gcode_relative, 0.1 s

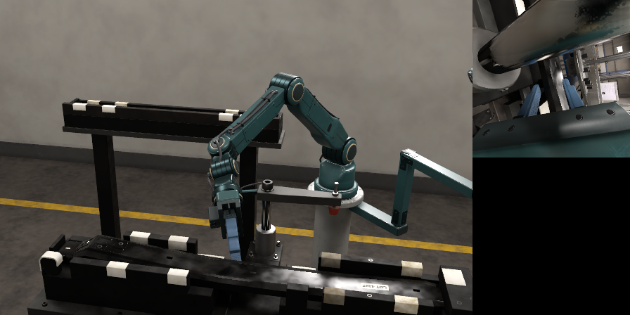R 614 329 21, 41 81 -42, 31 31 90, 44. Camera 1132 1076 622, -52 -75 -40, -82 57 1

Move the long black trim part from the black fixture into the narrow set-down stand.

G91 G1 X1.6 Y3.9 Z-1.5
